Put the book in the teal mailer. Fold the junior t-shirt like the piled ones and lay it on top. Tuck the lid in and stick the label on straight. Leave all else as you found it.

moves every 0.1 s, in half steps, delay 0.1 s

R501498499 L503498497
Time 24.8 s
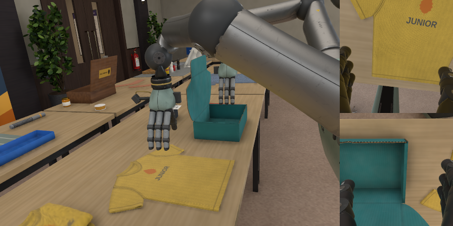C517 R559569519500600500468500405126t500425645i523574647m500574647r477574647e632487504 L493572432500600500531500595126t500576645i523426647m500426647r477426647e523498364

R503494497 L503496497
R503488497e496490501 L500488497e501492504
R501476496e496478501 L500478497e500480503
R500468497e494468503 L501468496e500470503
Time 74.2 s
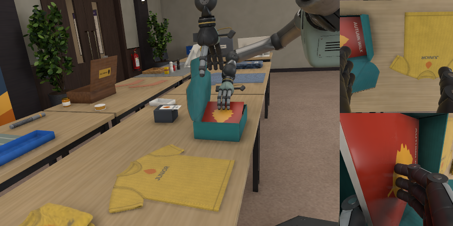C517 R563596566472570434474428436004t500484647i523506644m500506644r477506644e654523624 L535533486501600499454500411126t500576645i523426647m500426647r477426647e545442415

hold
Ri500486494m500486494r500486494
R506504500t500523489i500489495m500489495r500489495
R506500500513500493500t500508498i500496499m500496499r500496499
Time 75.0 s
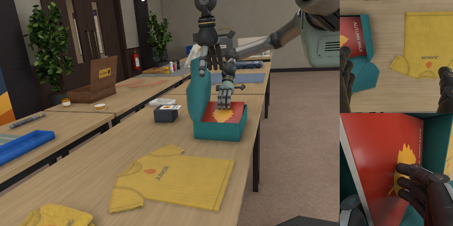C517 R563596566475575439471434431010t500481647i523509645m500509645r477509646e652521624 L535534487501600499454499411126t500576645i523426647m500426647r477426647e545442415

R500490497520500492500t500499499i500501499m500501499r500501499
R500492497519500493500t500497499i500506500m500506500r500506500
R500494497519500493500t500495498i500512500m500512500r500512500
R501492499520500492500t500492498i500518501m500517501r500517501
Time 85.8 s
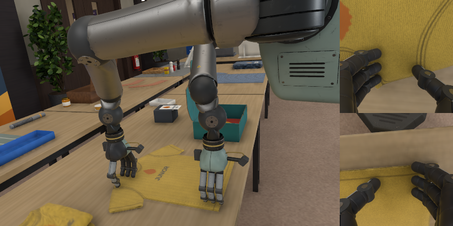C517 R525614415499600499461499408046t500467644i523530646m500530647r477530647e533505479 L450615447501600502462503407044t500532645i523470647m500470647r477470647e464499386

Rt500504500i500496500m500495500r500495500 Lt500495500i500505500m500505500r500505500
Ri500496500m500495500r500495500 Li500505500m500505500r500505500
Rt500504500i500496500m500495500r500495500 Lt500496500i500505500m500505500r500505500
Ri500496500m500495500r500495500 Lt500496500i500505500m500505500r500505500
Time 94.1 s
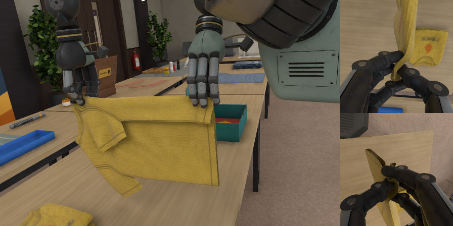C517 R518535385484591461466458416000t500488643i523489639m500506648r477492643e538467485 L441535415501600502462503407001t500509644i523501644m500491648r477513639e468448345

hold
hold
hold
hold
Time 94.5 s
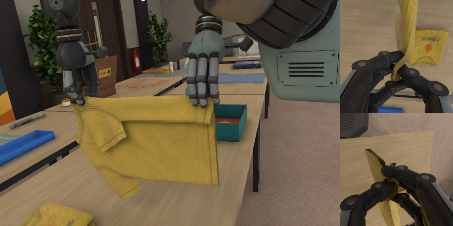C517 R517535385484591461465458416000t500488643i523489639m500506648r477492643e538467485 L441535415501600502462503407001t500509644i523501644m500491648r477513639e468448345

hold
hold
hold
hold
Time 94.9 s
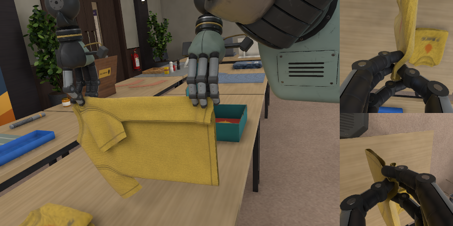C517 R517535385484591461466458416000t500488643i523489639m500506648r477492643e538467485 L441535415501600502462503407001t500509644i523501644m500491648r477513639e468448345

hold
hold
hold
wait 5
R506504506 L507504507
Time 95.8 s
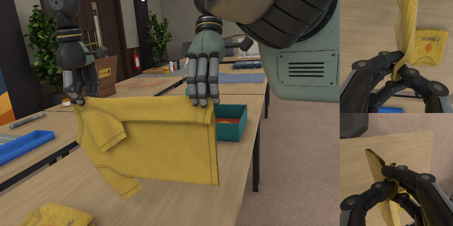C517 R517535385484591461466458416000t500488643i523489639m500506648r477492643e538467485 L441535415501600502462503407001t500509644i523501644m500491648r477513639e468448345

R510510513 L511510514
R514516523 L515518524500500503500
R518520530 L516524531
R519522534 L516526531501500504500
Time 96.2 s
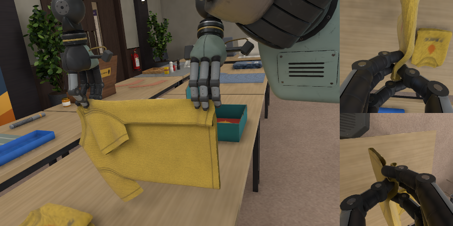C517 R519537388484591461466458416000t500488643i523489639m500506648r477492643e539469488 L443538419500600502462502407001t500509644i523501644m500491648r477513639e467449347

R519524534 L514524531500500506500
R519526531 L515522530
R516526529 L516524531500500503500
R516528529 L516524531501500504500
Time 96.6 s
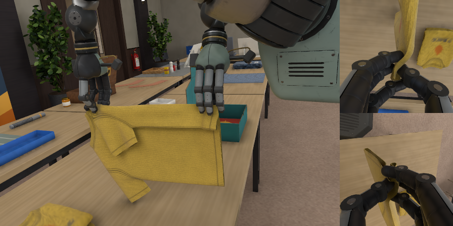C517 R522543395484591461466458416000t500488643i523489639m500506648r477492643e543474495 L446544426498600502462501407001t500509644i523501644m500491648r477513639e466451353

R515528530 L515524530501500504500
R516528531 L515524530
R518530530 L515526527500500503500e501508533
R518530527 L514526529501500504500
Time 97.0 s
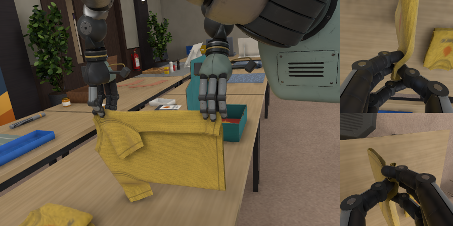C517 R525549402484591461465458416000t500488643i523489639m500506648r477492643e546479501 L449550432496600503463501407001t500509644i523501644m500491648r477513639e465454359

R519530526 L512524530
R515530527 L515524530
R514530529 L516526529501500501500
R514528529 L515530530501502504500
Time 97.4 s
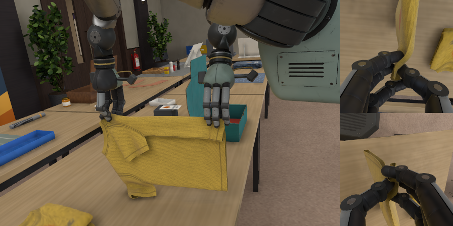C517 R528556408484591461466458416000t500488643i523489639m500506648r477492643e550484507 L451555438494600503463500407001t500509644i523501644m500491648r477513639e465456366

R515528527 L512530530
R515530527 L514530529501500504500
R515530527e529522527 L515530527
R515532527e533520526 L515532524e501514521
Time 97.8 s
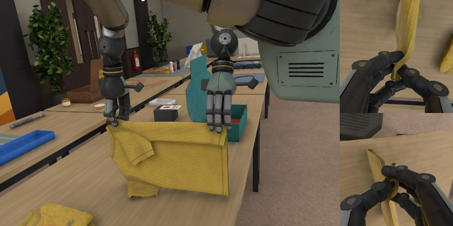C517 R530563414484591461466458416000t500488643i523489639m500506648r477492643e556490512 L454563445491600504463500407001t500509644i523501644m500491648r477513639e465460373

R515532527 L512530524503500503500
R516532526 L512530527
R515530524 L512530530
R514530526 L514530529500502503500
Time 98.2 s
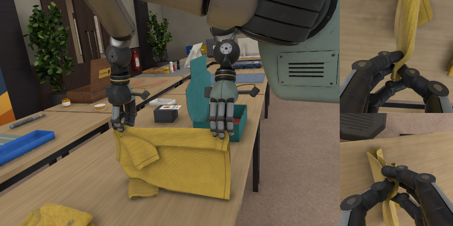C517 R533570420484591461466458416000t500488643i523489639m500506648r477492643e563495517 L457570451490599505463501407001t500509644i523501644m500491648r477513639e466464379

R514530526 L514530526501500504500
R515530527 L512530524
R514530529 L514530526503500503500
R515532530 L514530526
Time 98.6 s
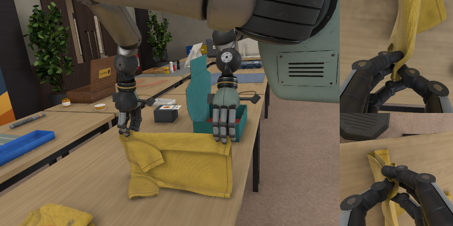C517 R536576426484591461466458416000t500488643i523489639m500506648r477492643e570500522 L459577457488599505463500407001t500509644i523501644m500491648r477513639e467469386

R514530529 L514528526501502504500
R514530526 L514530526
R512530524 L512530524
R512532524 L512530524501500501500
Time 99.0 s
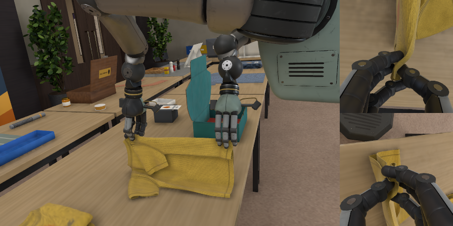C517 R538583432484591461466458416000t500488643i523489639m500506648r477492643e579505525 L462583463487599506462500407001t500509644i523501644m500491648r477513639e469474393

R512532524 L511528526503500503500
R512532524 L512528527501500504500e519520534
R514530526 L512526527501500504500
R514530529 L514528526
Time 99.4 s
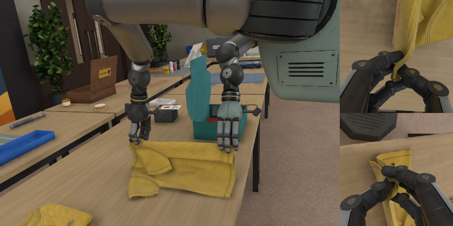C517 R540590438484591461466458416000t500488643i523489639m500506648r477492643e588509527 L465590469485599506462500407001t500509644i523501644m500491648r477513639e472479400

R515530530 L512528524503500503500
R515530527 L512528524
R514530526e534504506 L512528524503500503500
R514530526e532504505 L512530524
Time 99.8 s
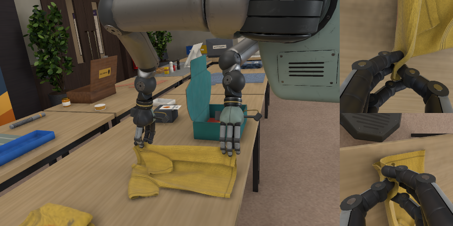C517 R544598445484591461466458416000t500488643i523489639m500506648r477492643e598511529 L468597476483598508463501407001t500509644i523501644m500491648r477513639e477486407

R514530529e534506503 L512530527501500504500
R512528527e531504503 L512528527
R511528528 L514526526501502504500
R512528530 L514528526
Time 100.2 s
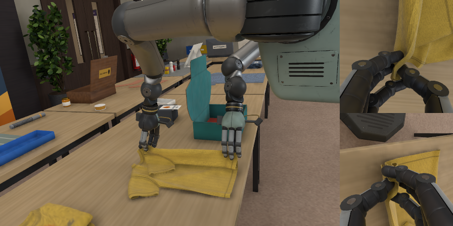C517 R546603450484591461466458416000t500488643i523489639m500506648r477492643e604512530 L470603482481598508463500407001t500509644i523501644m500491648r477513639e481491412

R512526530 L514528531503500503500m500523489e532544527
R512524530 L514526531503500503500e529556522
R512524530 L512524527501500504500e534552523
R512522524 L509520521
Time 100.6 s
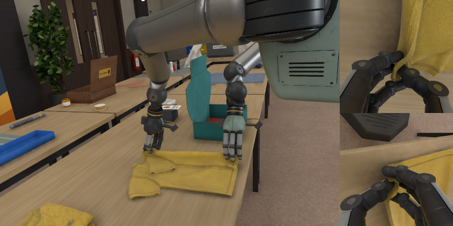C517 R548609457484591461466458416000t500488643i523489639m500506648r477492643e610513530 L473609489479597509462500407001t500509644i523501644m500491648r477513639e487499417

R508518517 L508512514
R505510509 L504504507
hold
L499498496501500501500
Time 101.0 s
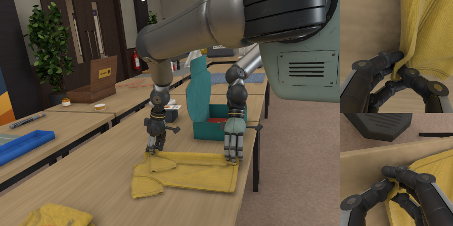C517 R550612460484591461466458416000t500488643i523489639m500506648r477492643e613513530 L474612492478597509462500407001t500509644i523501644m500491648r477513639e492504420

hold
hold
R503496497r500494496 Lt500474484m500522489r500499500
Rt500513493i500510504m500489494r500504500 L500496497t500485491i500501498m500512494r500489504
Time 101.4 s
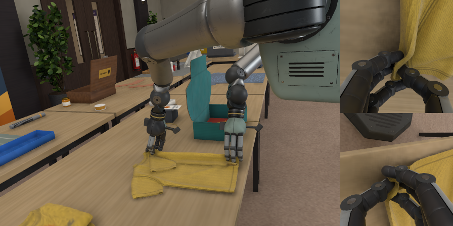C517 R550612460484591461466458416000t500488643i523489639m500506648r477492643e614513530 L474612492478597509462500407001t500509644i523501644m500491648r477512639e492504420

R503496497t500494500i500526507m500510498r500520503 Lt500507499i500483502m500492498r500471508
R503496497t500480503i500538507m500525499r500532504 L500494497t500522501i500469502m500485498r500460507
Rt500476503i500531504m500523499r500535503 L500494497t500526502i500472502m500478499r500466504
R499496499i500521501m500518499r500524501 Li500480500m500481499r500478500
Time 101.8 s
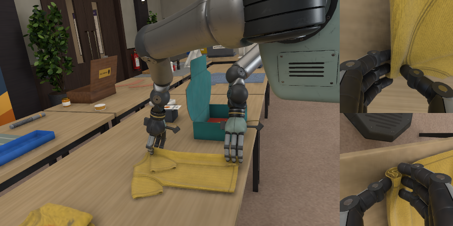C517 R550612460484591461465458416023t500480644i523517647m500520647r477515646e614513530 L474611492478597509462500407020t500519644i523481646m500481647r477482647e492504420

R499496499t500491500m500508499 Lt500510500i500492500m500490500r500491499
Rt500496500m500503500r500504500 L501496496m500497500r500497500
R501496499 Lt500501500
R501494499t500498500 L501492496
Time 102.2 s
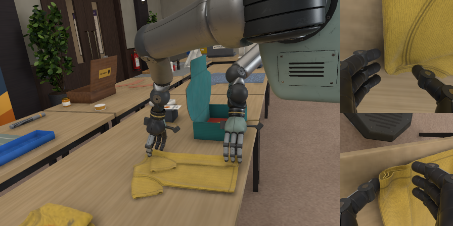C517 R550611460484591461465458416047t500467645i523531647m500532647r477532647e614513530 L474611492478597509462500407048t500533645i523468646m500468646r477468646e492504420

R501484499 L503482497
R501472501503500500500r500499500 L503466497500500497500
R501456504506500497500t500501500 L503444497499500496500
R503446503507500496500t500501500 L503428494497500494500
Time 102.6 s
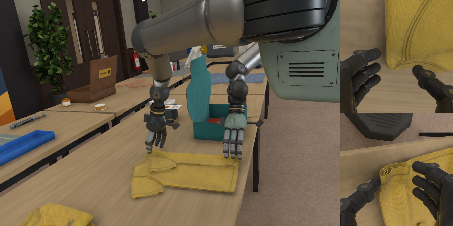C517 R551607461484591462465459416048t500466645i523532647m500532647r477532647e615511531 L475606492479597509462501407048t500534645i523468647m500468646r477468647e490501419

R500444494509500497500 L506436472497500491500
R497448483510500496500 L508450445497500491500
R493452470511500495500e438476502 L510458432496500493500
R489456460513500493500 L511458431496500493500
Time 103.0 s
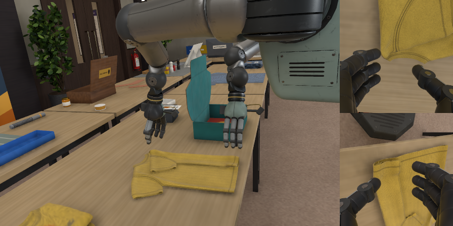C517 R550595460487594468464466413048t500467645i523532647m500532647r477532647e611506532 L476593484484598507462501407048t500534645i523468647m500468646r477468647e483492413

R488456459514500495500 L513460432496500493500e460462450
R487454457514500495500 L513460435496500493500
R488456456514500495500 L513458435496500493500
R488458453514500495500 L510456435497500491500
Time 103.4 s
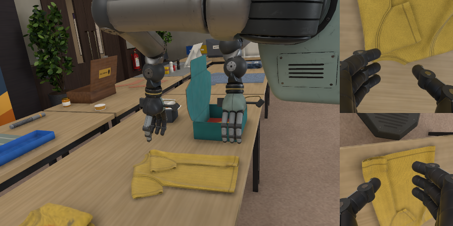C517 R548586451491597478463476410048t500467645i523532647m500532647r477532647e591501530 L479585471489599505462500407048t500534645i523468647m500468646r477468647e473484402

R488458453513500493500e386436454 L510458435497500491500e473468449
R488456453513500493500e391406441 L510460435496500493500e482456456
R488454456514500495500e405402433 L510460435496500493500e484456454
R491454459514500495500e421406426 L510460435496500493500e481466446
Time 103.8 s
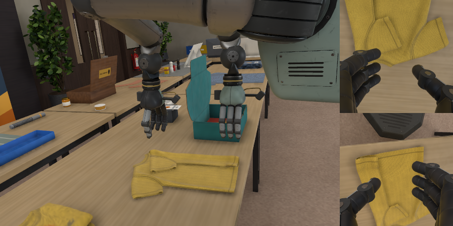C517 R545577442495599488462487408048t500467645i523532647m500532647r477532647e567487520 L480576457494600503462501407048t500534645i523468647m500468646r477468647e467476391

R491452459513500493500e436410425 L508460437496500493500
R491456459513500493500e448430428 L510462438496500493500
R492464466510500496500 L508466451497500494500e494472459
R496474476507500496500 L508476465499500496500e502466473
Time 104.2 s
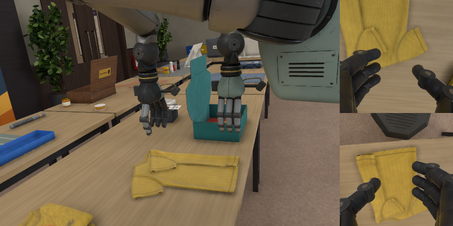C517 R543567434499600498462498408048t500467645i523532647m500532647r477532647e551468503 L482568443499600501462501408048t500534645i523468647m500468646r477468647e464469379

R500486489 L507486485e504478490
R503496497 L504494496
hold
hold
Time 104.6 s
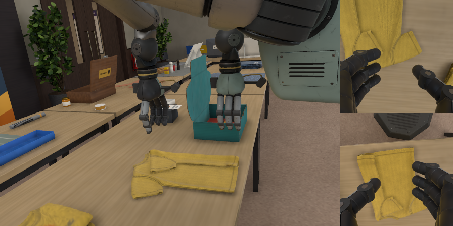C517 R542565432501600500462501408048t500467645i523532647m500532647r477532647e548465498 L483565440500600501462501408048t500534645i523468647m500468646r477468647e464464374

R499514496t500501500i500498500m500498500r500498500 L497512491500492500500t500498500i500502500m500501500r500502500
R496530490t500505500i500495500m500495500r500494500 L492528486500484500500t500495500i500505500m500505500r500505500
R493548484499498501500i500495500m500495500 L485546478500476500500t500495500r500505500
R489560480t500505500i500494500m500495500r500494500 L478558474500470500500t500495500i500505500m500505500r500505500
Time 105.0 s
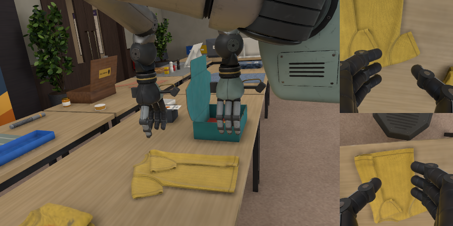C517 R541569430500600500462500408043t500469645i523529647m500529647r477528647e546467497 L481570438500600501469501405043t500531645i523471647m500471646r477471647e463466373

R489566480t500505500i500494500m500495500r500495500 L475564468501468499500t500495500i500505500m500505500r500505500
R489564480499498501500t500505500i500496500m500496500 L477562467503468500500t500495500i500504500m500504500r500505500
R489562480t500503499m500498499r500498499 L478562468501468501500t500496499i500502500m500501500r500502500e489536480
R490564481499498501500t500509498i500495499m500495499r500495499 L477562470501466501500t500489497i500505499m500505499r500506499
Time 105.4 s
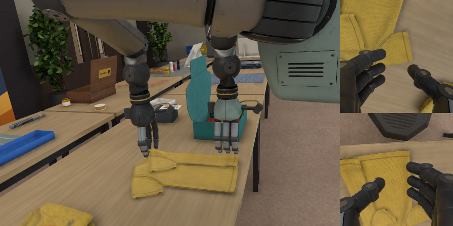C517 R538584426500600499463499407032t500474645i523523647m500524647r477523647e540479493 L476584432501600502493502400032t500526645i523476646m500476646r477477647e459476368

R489562480499498501500t500500501i500499500m500499500r500499500e483546480 L476560473501466501500t500499500i500500501m500499500r500501500
R486560480t500504500i500497500m500498500r500498500e484542474 L476558476501470501500t500495499i500503499m500503499r500503499
R488562484500498503500t500498501i500502500m500501500r500502500 L482562478503478500500t500503501i500499500m500500501r500498500
R492562489m500501500r500502500 L489566483501486499500t500503501
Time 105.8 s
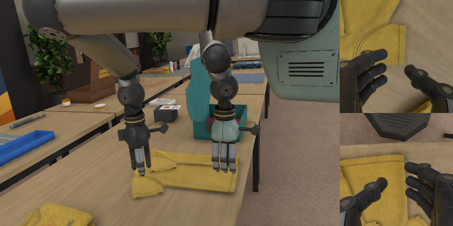C517 R535598422500600499464499407026t500478644i523521647m500521646r477521646e536489487 L470597426500600502516502401025t500521644i523479646m500478646r477479646e457484364

R496548493 L493554490
R500536497 L499540493
R503518500 L503518497
L503504500
